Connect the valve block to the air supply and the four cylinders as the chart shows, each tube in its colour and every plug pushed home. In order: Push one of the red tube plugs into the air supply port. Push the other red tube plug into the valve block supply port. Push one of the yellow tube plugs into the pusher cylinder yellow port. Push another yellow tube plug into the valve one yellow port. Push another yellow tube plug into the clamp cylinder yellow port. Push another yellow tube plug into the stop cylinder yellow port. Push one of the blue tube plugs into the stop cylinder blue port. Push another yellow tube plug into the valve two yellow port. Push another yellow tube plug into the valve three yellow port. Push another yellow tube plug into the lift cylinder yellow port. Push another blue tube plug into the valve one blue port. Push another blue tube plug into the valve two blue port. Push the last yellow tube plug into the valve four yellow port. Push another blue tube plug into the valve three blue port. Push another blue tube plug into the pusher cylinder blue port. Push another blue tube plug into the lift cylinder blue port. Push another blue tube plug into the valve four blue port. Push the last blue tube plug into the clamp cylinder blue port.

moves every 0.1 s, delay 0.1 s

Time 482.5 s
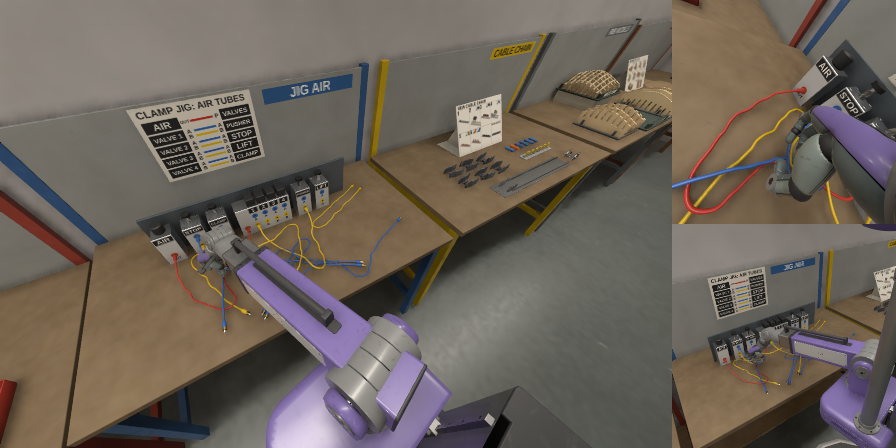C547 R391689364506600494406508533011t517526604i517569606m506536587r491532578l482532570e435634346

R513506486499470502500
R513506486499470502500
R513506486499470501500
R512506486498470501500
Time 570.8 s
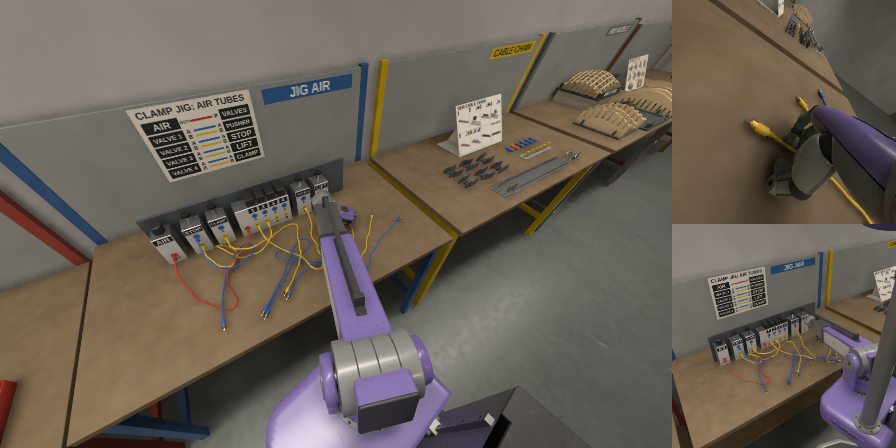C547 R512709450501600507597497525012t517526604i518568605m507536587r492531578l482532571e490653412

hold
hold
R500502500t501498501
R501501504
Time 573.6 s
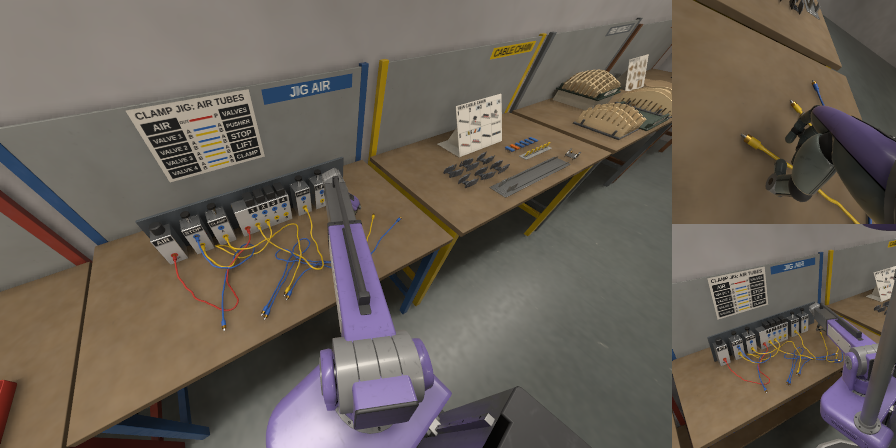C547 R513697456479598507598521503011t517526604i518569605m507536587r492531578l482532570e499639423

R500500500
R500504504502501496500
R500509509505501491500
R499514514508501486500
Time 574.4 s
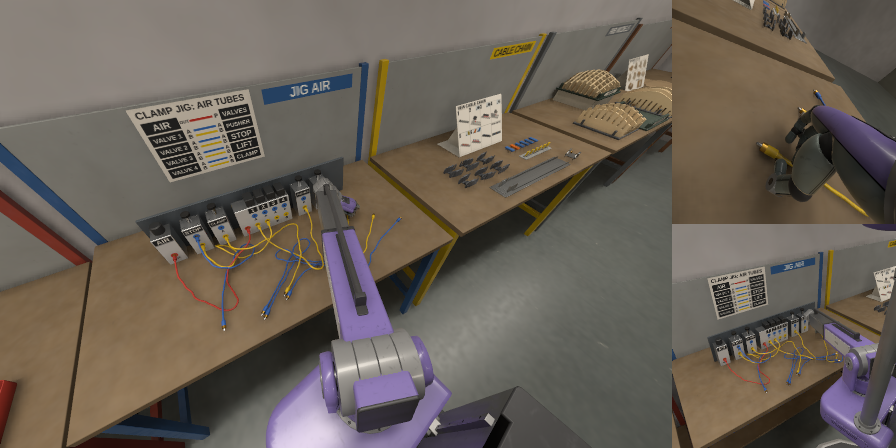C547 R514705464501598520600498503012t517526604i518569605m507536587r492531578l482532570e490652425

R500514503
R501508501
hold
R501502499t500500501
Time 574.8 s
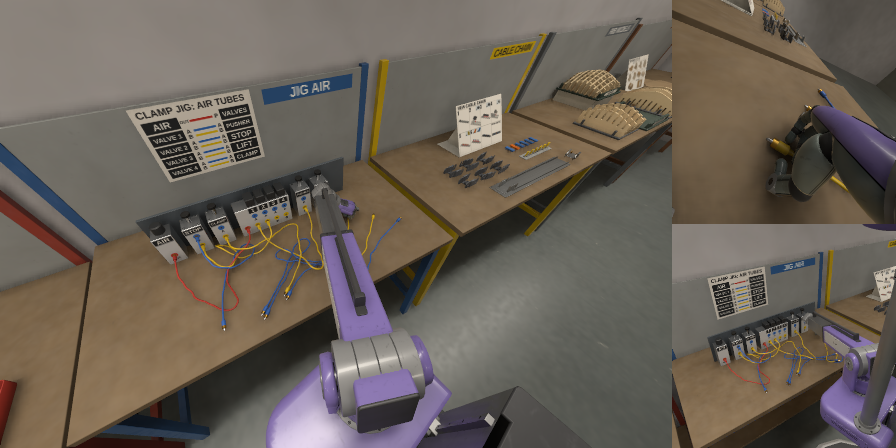C547 R514709465503598521600497503011t518526603i518569605m507536587r492531578l482532570e489655426

hold
R501501500
Rt499500502
Ri499500501
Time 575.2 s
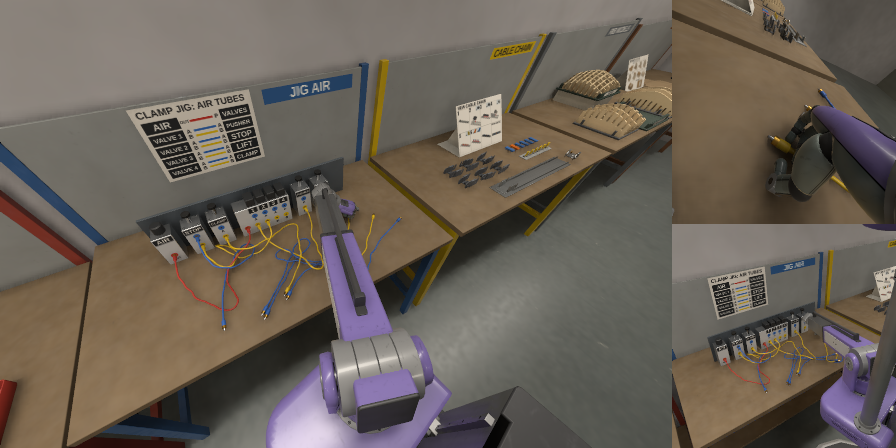C547 R514709465502598521600497503011t517526603i518569605m507536587r492531578l482532570e489655426

hold
hold
R500502499
Ri500500499
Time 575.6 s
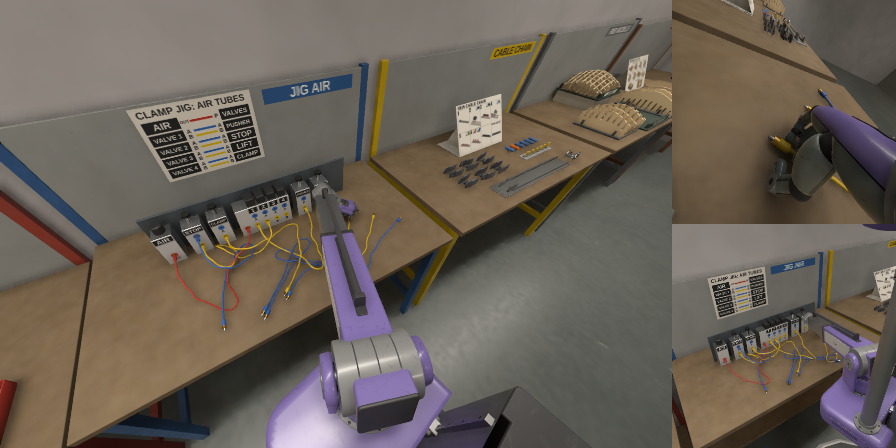C547 R514708465502598521600497503011t517526604i517569606m507536587r492531578l482532570e489655426

R500502500t500503500i500496499
R501503502t500505500i501495499
R501504503
Ri501495500
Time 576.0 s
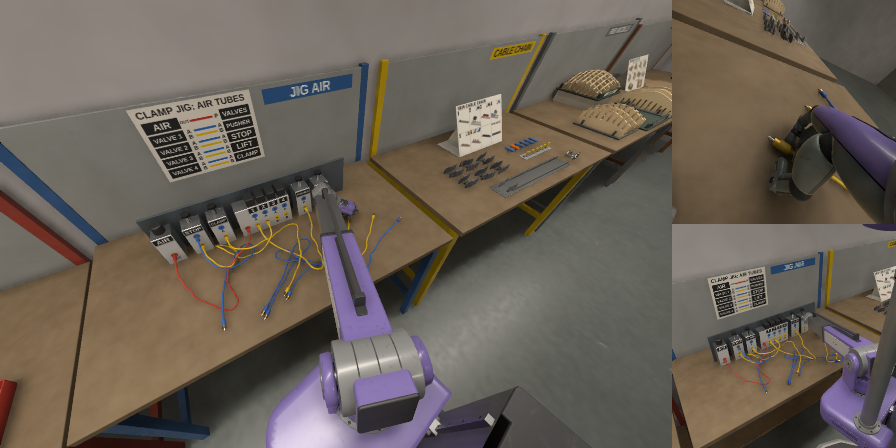C547 R513709465502598521600497503006t517530603i518565605m507536587r492531578l482532570e489655427

R501503501i501496499
Ri501496499
Rt500502501i500495499
Rt500503502
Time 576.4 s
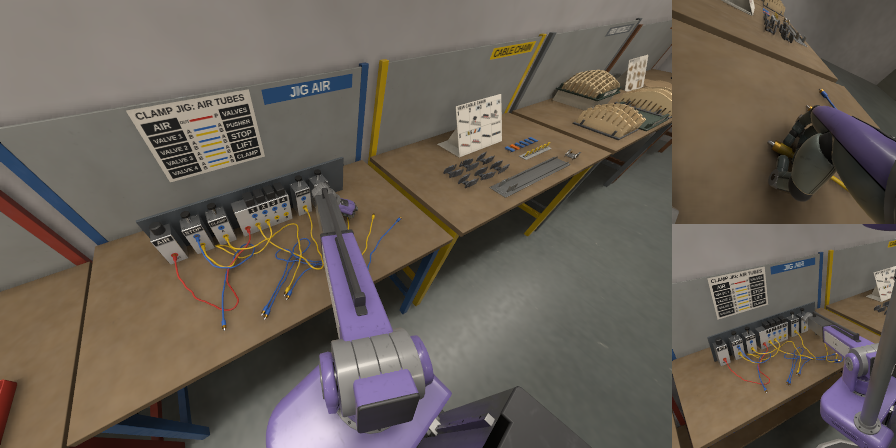C547 R513709466502598521600497503001t517532602i519560604m507536587r492531578l482532570e489656427

Rt500504502i500496500
Rt501502500i501498498m500500499
Rt501508497i502492495m500499497r500499497l501500497
Rt502513493i503486490m500498496r500499496l502499496
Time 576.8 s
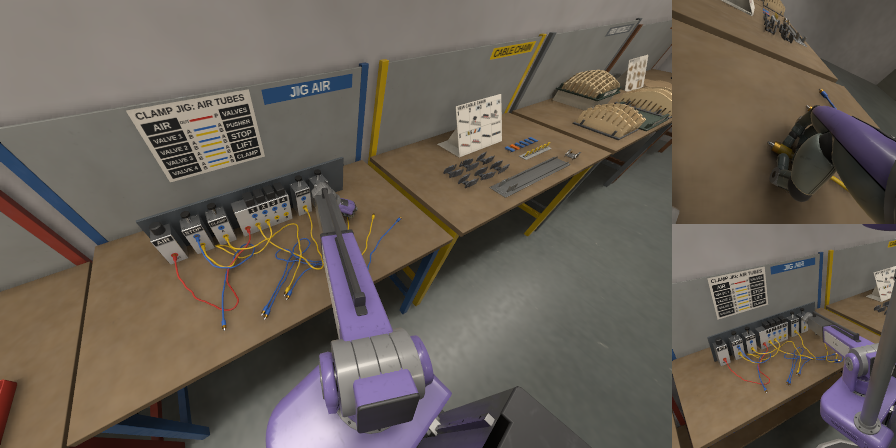C547 R514709466502598521600497503000t518535602i519559604m507536586r492531578l482532570e489656427

Rt502514494i503485490m500498496r500499496
R501501500t501515493i503484489m500498496r500499496l502500496
R501495500m500498496r500499496l502499496
R501487499m500499496r500499496
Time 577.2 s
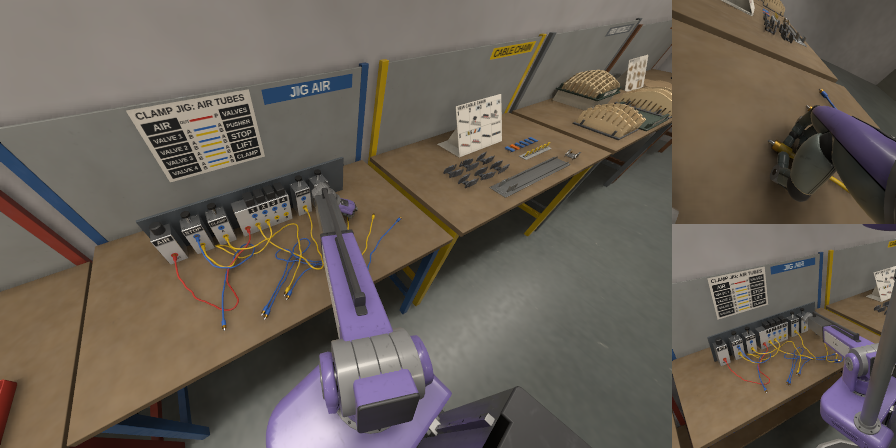C547 R514709466502598521600497503000t518536603i519558603m507533581r492530573l483531564e489655427

R500476493t501513493i503486491m500499496r500499496l501499496
R498467484500499502500t501508495i502490494m500499496r500499496l500499496
R497463469500497504500t501506496i502492496m500499496r500499496
R497462457500496506500m500499496r500499496l500500498
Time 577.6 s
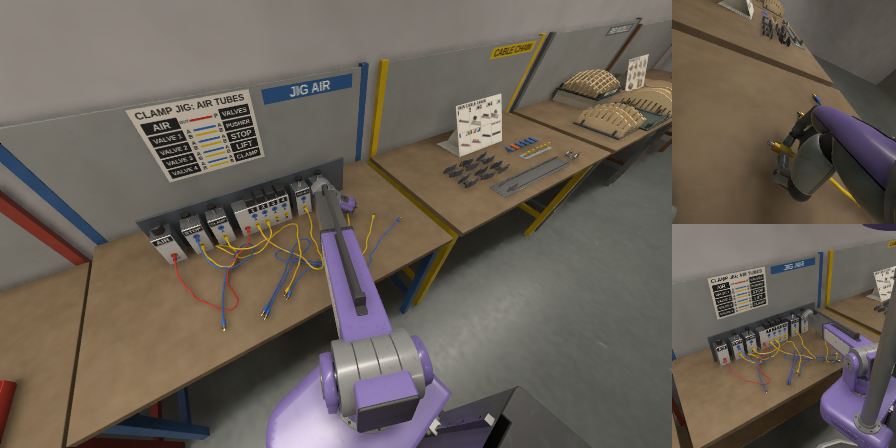C547 R513698461500598521600499504000t517536604i519558604m507532576r492528569l484530560e490646421

R497464449501495506500m500499496r500499496
R496466447501495507500t501507495i501490494m500500497l500501499
R491469446500494508500t501509494i501488493m500500497r500500497
R484472448499494509500t501511492i501487491m500501498l500501499
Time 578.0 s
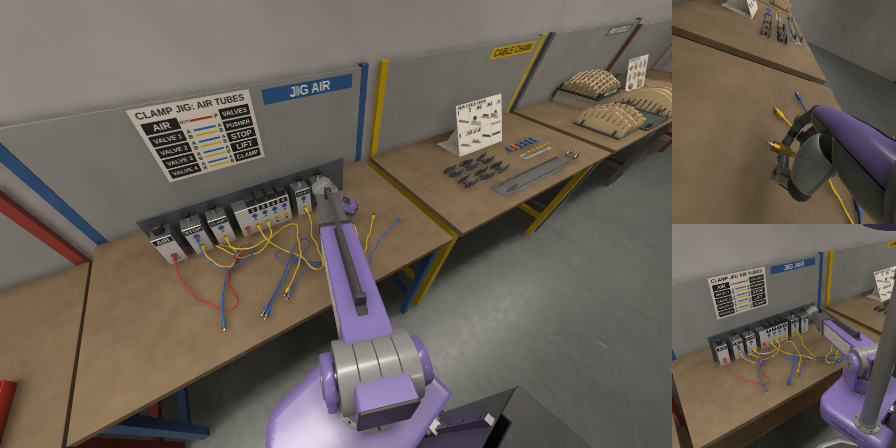C547 R511685441490597522599508511000t517536604i520559604m507532572r492527566l483530558e493633399

R470481456499493510500t502512491i503485490m500501498
R458491465499492512500t502514490i503484489r499501498
R448500475498491513500i503484489
R444504479498491514500t502515490
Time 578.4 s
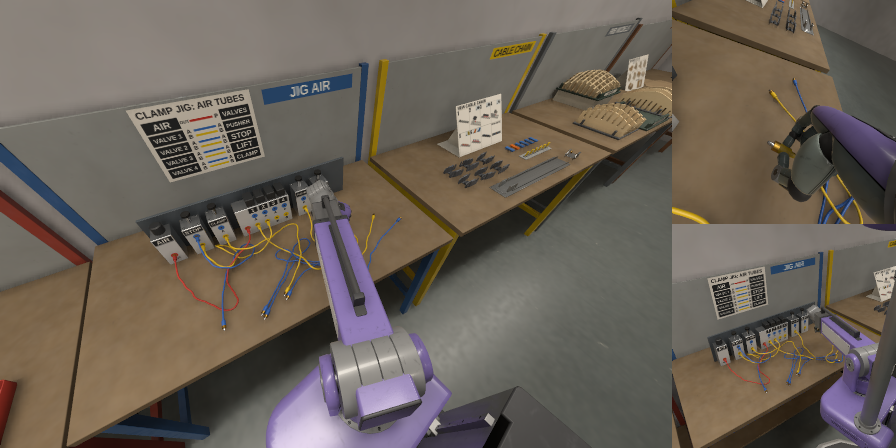C547 R496681427475595519595521521000t517536604i520558604m507533570r492528565l483531556e489626384

R442506481498491514500r500501498
R442507481498491514500
R442512484497491513500
R443518488497491513500
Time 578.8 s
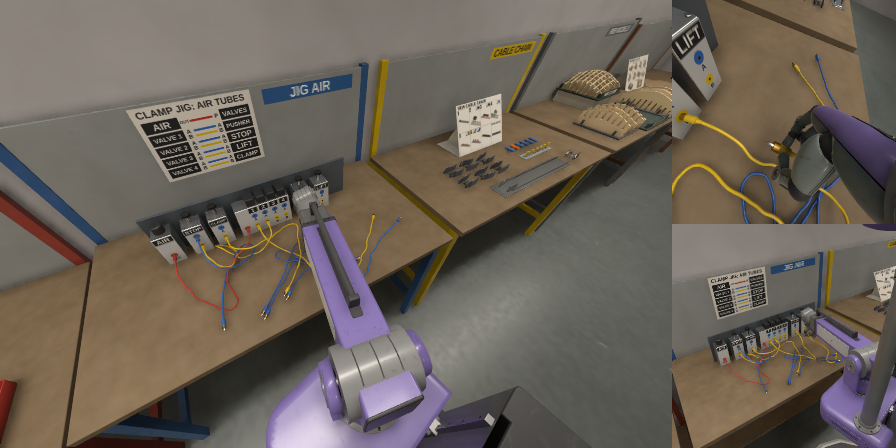C547 R474683420457589513588537531000t517536604i520558604m507533570r492529564l483531556e480627378

R444524493496491512500
R445527498496492511500
R449527509497493509500
R454526519498494507500
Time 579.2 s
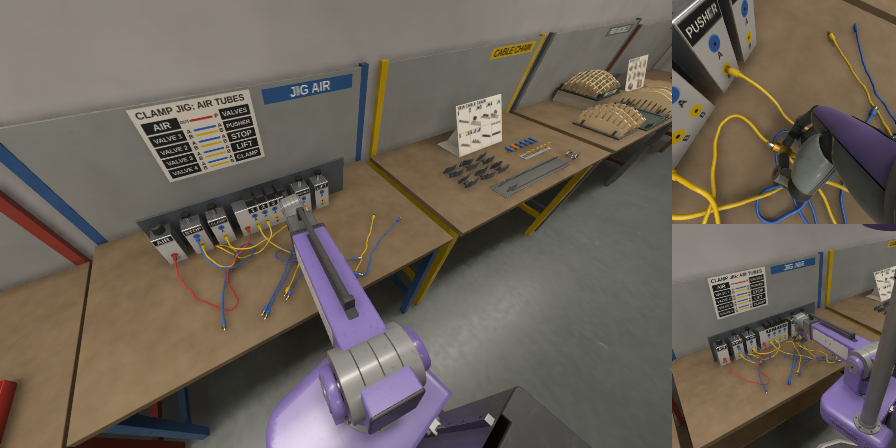C547 R453693418445583504578550537000t517536604i520558604m507533570r492529564l483531556e470634380

R464521527499494504500
R472517529499495502500
R482511525
R488507517t503515489i502485490
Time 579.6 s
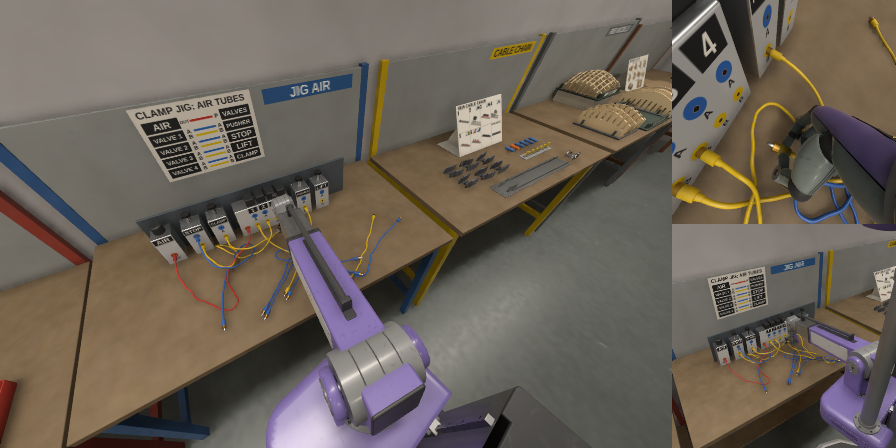C547 R442699428442582499574553541000t516536604i520558604m507533570r492529564l483531556e462640391

R495503509501499500500
Rt503511491i502489493
Rt502506494i500493496m500500499l501500500
Ri501493497
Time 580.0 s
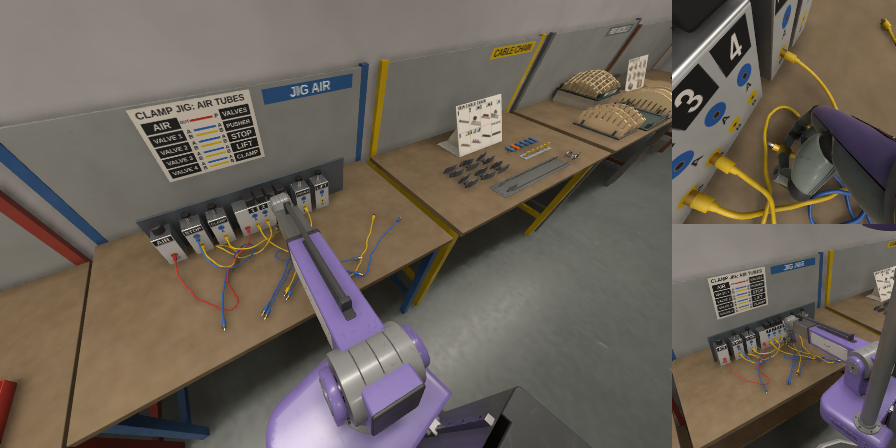C547 R440700430442582499574552542000t518536604i519559604m507533570r492529564l483531556e461641393

Rt501506495
hold
hold
hold
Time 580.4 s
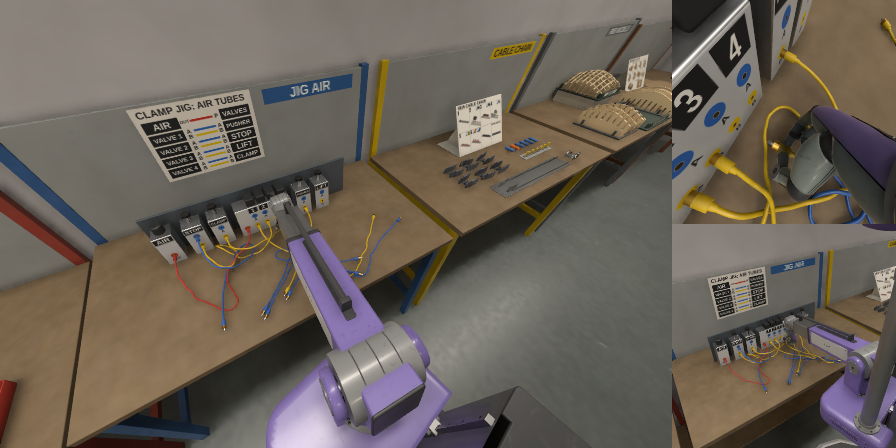C547 R440700430442582500574552542000t518537603i519560605m507532569r492529564l483531556e461641393

hold
hold
hold
hold
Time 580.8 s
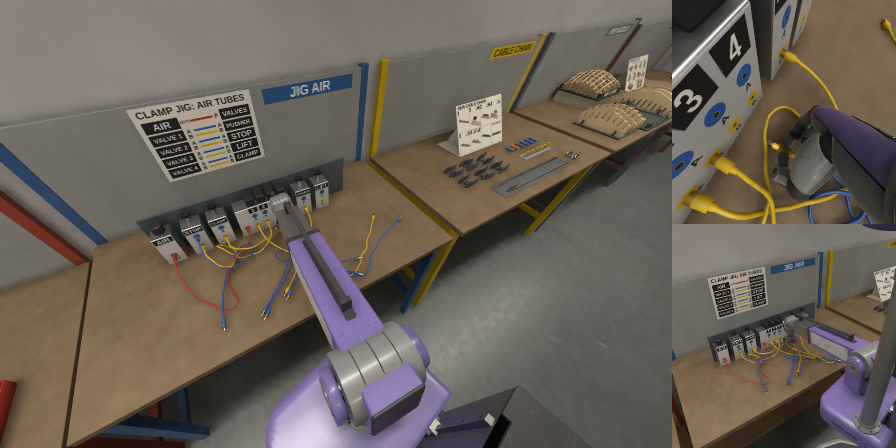C547 R440700430442582500574552542000t518537603i519560605m507532569r492529564l483531556e461641393

Ri502491495
hold
hold
hold
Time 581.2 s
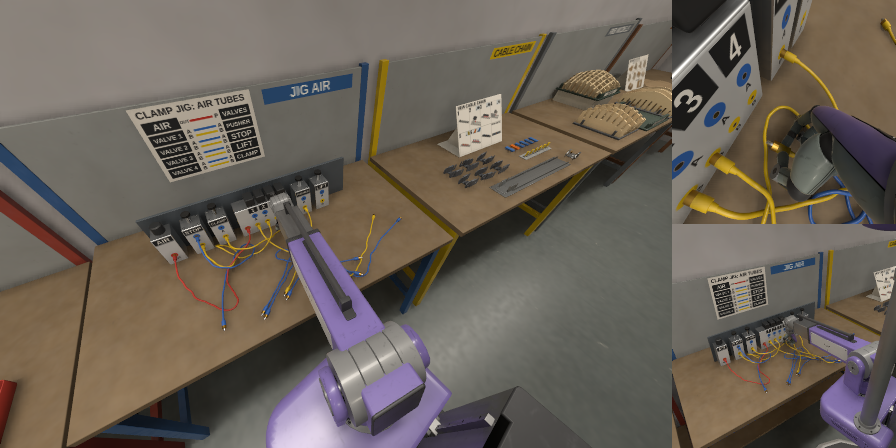C547 R440700430442582500574552542000t518537603i520560605m507532569r492529564l483531556e461641393

hold
hold
hold
hold
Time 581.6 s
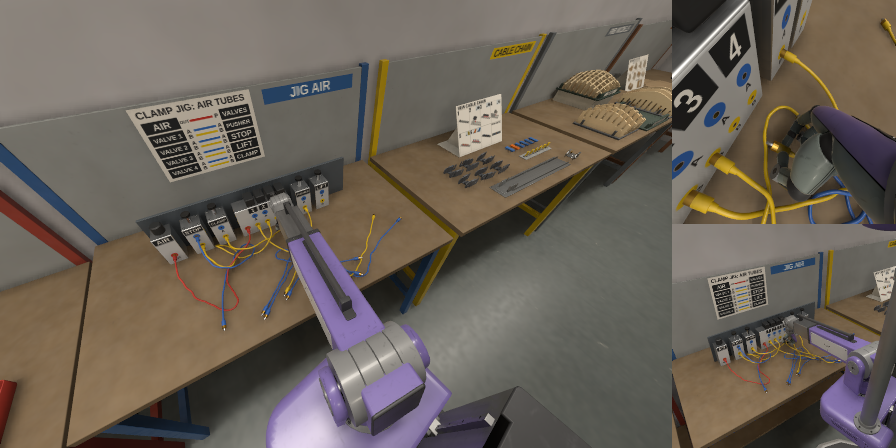C547 R440700430442582500574552542000t518537603i520560605m507532569r492529564l483531556e461641393

hold
hold
hold
hold
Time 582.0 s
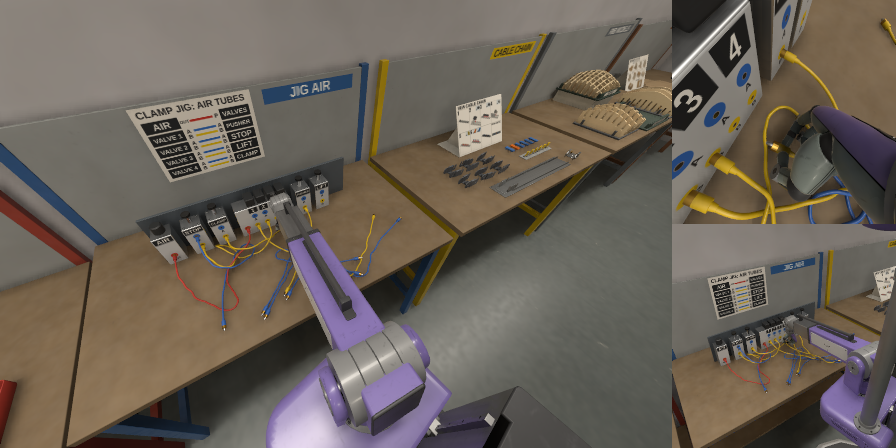C547 R440700430442582500574552542000t518537603i520559605m507532569r492529564l483531556e461641393

hold
hold
hold
hold
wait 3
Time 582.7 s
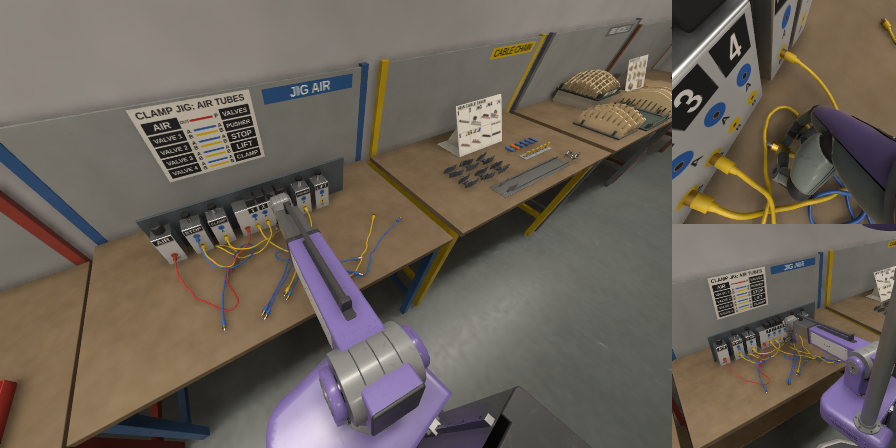C547 R440700430442582500574552542000t518537603i520559605m507532569r492529564l483531556e461641393

hold
R496497506497500499500
R492495513495500498500
R489493520494500497500
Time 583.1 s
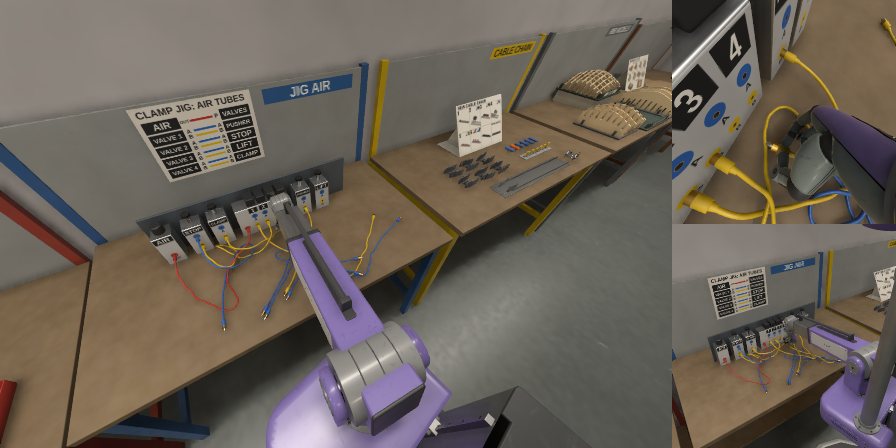C547 R439700431443582498574553541000t518537603i520559605m507532569r492529564l483531556e459640396

R490494520495500497500
R492495517496500498500
R495497512497500498500
R497497507
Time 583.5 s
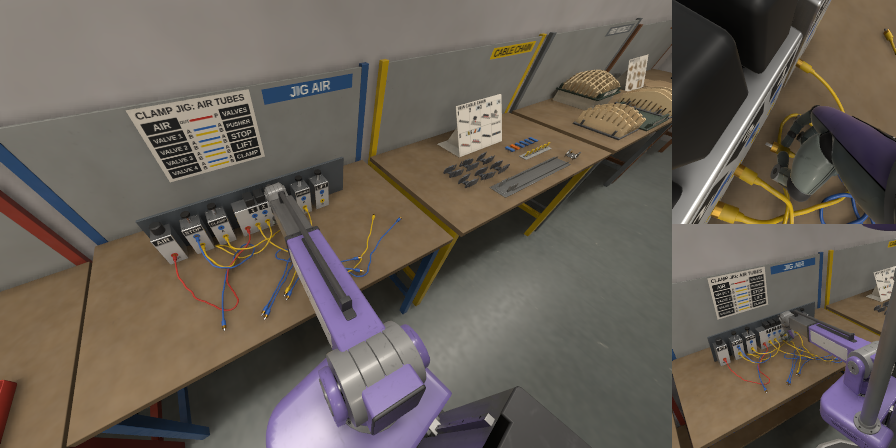C547 R436698438446584493576553538000t518537603i520559605m507532569r492529564l483531556e454638406

hold
R500499501
hold
hold
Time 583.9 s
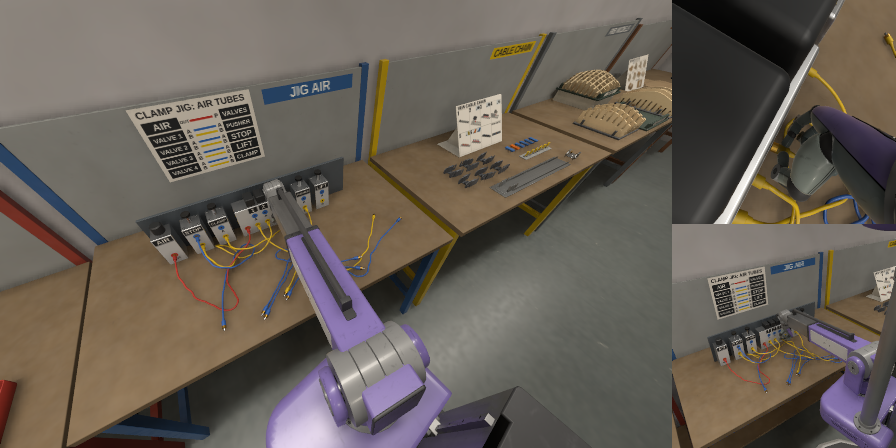C547 R435698439447584492577552538000t518537603i520558604m507532569r492529564l483531556e453638407

hold
hold
hold
hold
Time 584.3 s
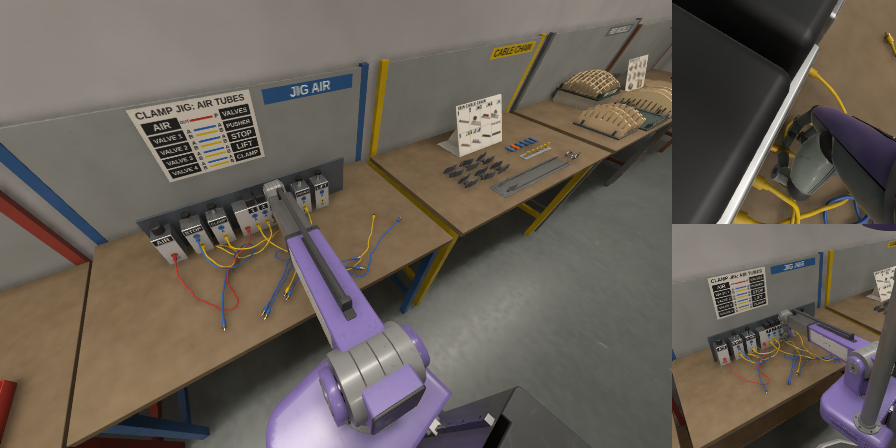C547 R435698439447584492577552538000t518537603i520558604m507532569r492529564l483531556e453638407

hold
hold
R500499501
R499499503
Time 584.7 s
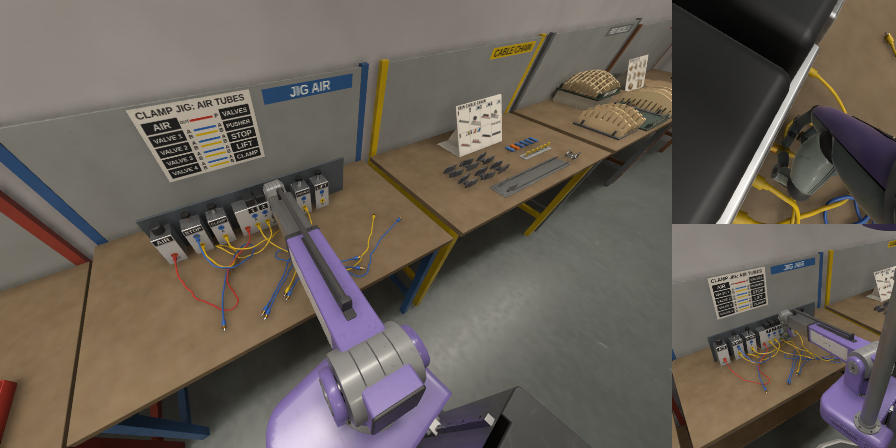C547 R435698439447584492577552538000t518537603i520558604m507532569r492529564l483531556e453638407

R498499505
R498499505
R498499504
R498499504i500491495l500500501
